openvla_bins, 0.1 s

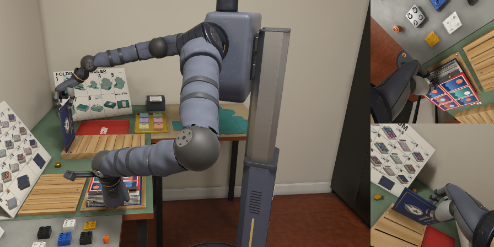R -533 -75 1379, -9 94 34, -99 -4 -14, 14, tips 15 33 125, 24 61 125, 7 62 126, -9 40 67, -21 39 60. L -236 223 1019, -12 5 99, -14 -99 3, 0, tips 16 -39 125, 17 -52 126, 6 -45 62, -10 -44 56, -22 -42 51. Base. Camera 631, 2 -94 -35

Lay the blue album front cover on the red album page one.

128 128 128 128 128 128 16 128 133 128 128 124 128 128 123 128 128 128 128 128 128 128 128 128 128 128 128 128 0 128 133 130 128 125 129 128 128 128 128 128 128 128 128 128 128 128 128
